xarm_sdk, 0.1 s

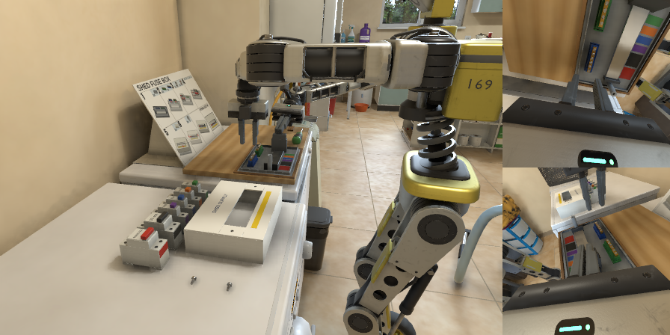R 440 -92 951, 3 93 -36, 100 -3 0, 3. L 484 67 956, 0 -1 -100, -99 -16 0, 27. Base. Camera 100 948 1277, 36 -85 -39, -92 -39 -1
right.set_servo_cartesian([440.3, -92.4, 951.1, 179.2, -68.7, 89.2])
right.set_gripper_position(20)
left.set_servo_cartesian([484.4, 67.3, 956.2, -179.9, -0.9, -80.8])
left.set_gripper_position(210)
base.move(0.0, 0.0, 0.0)

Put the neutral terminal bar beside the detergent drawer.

right.set_servo_cartesian([440.3, -92.3, 945.2, 179.9, -68.0, 88.6])
right.set_gripper_position(49)
left.set_servo_cartesian([483.0, 45.9, 940.2, -179.9, -0.5, -80.8])
base.move(-0.1, 0.0, 0.0)
